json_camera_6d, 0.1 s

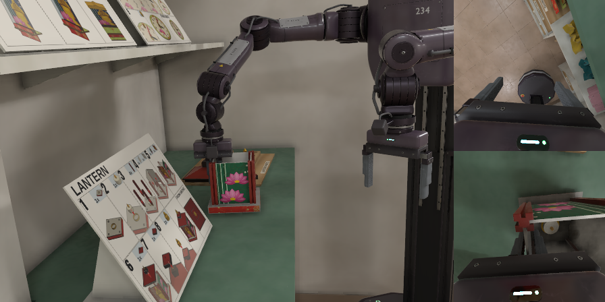R -34 85 1289, 7 97 25, 100 -5 -8, 17. L 356 75 906, 7 97 25, -68 -13 72, 110. Base. Camera 479, -7 -97 -25
{"right": {"position": [-0.034, 0.085, 1.289], "rotation": [0.066, -0.252, 0.966, 0.996, -0.049, -0.081], "gripper": 0.017}, "left": {"position": [0.356, 0.075, 0.906], "rotation": [-0.727, 0.218, -0.651, -0.683, -0.135, 0.718], "gripper": 0.110}, "base": [0.000, 0.000, 0.000]}

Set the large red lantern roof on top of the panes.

{"right": {"position": [-0.034, 0.078, 1.288], "rotation": [0.066, -0.252, 0.965, 0.996, -0.049, -0.081], "gripper": 0.017}, "left": {"position": [0.356, 0.075, 0.906], "rotation": [-0.727, 0.218, -0.651, -0.683, -0.136, 0.717], "gripper": 0.110}, "base": [0.000, 0.000, 0.000]}
